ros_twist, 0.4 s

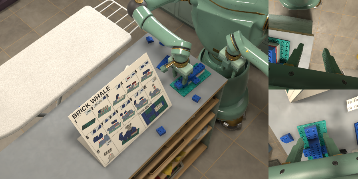R 502 -49 921, 0 1 -100, -27 -96 0, 48. L 356 126 916, -1 0 -100, 28 96 0, 48. Base. Camera 1298 337 2179, -42 -36 -83, -54 84 -8

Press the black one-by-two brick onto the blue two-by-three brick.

right_twist: {linear: {x: -0.083, y: -0.171, z: 0.090}, angular: {x: -0.01, y: 0.00, z: 0.00}}
right_gripper: {position: 0.048}
left_twist: {linear: {x: 0.005, y: -0.163, z: 0.015}, angular: {x: 0.00, y: 0.01, z: -0.05}}
left_gripper: {position: 0.048}
cmd_vel: {linear: {x: 0.000, y: 0.000}, angular: {z: 0.000}}
